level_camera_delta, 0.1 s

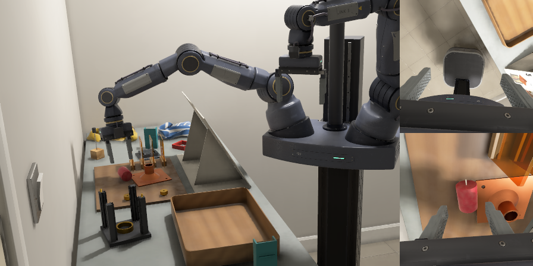R -317 611 1719, 11 98 -18, 91 -3 41, 58. L 264 346 1394, 0 100 0, -89 0 45, 110. Base. Camera 700, -2 30 96, 100 6 0

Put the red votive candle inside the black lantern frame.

R503526502501500499500 L500500500500500500500 B500500500
